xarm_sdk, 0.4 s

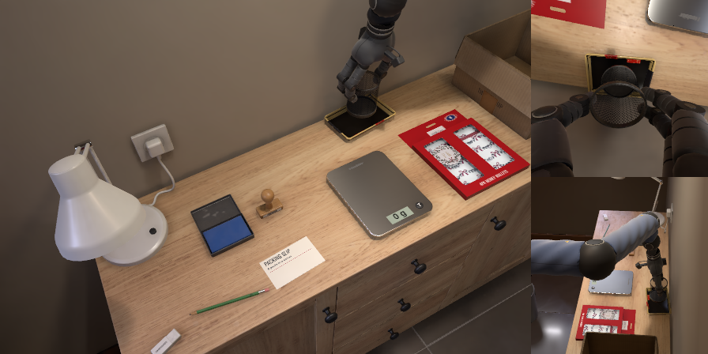R 811 -573 126, 14 -11 -98, 62 78 0, 71, tips 0 -50 176, 15 43 178, -15 42 178. Camera 701 353 872, 27 -58 -77, -94 -31 -9
arm.set_servo_cartesian([810.6, -573.2, 126.3, 179.8, 10.2, 141.4])
arm.set_gripper_position(394)
arm.move_thumb(0.0, -50.3, 176.5)
arm.move_index(15.2, 43.4, 178.3)
arm.move_middle(-15.2, 42.2, 178.0)

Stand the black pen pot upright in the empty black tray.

arm.set_servo_cartesian([812.4, -576.2, 87.2, 179.9, 10.2, 141.4])
arm.set_gripper_position(310)
arm.move_thumb(0.0, -37.4, 175.3)
arm.move_index(15.2, 32.1, 177.0)
arm.move_middle(-15.2, 32.9, 176.8)
